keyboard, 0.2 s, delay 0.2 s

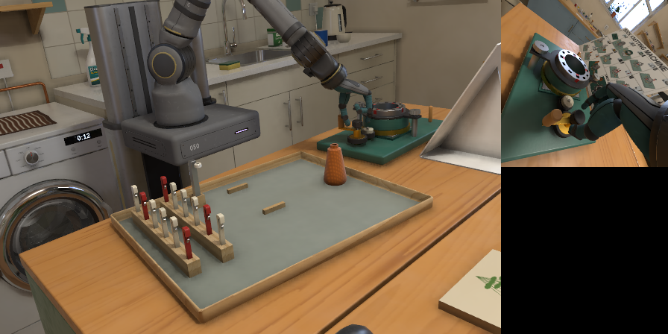R 233 317 1071, 5 100 2, 99 -5 8, 22, tips 13 15 104, 13 63 105, 5 37 62. Base. Camera 1264, -3 36 93, 100 9 0

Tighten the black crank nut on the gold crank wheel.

> r1
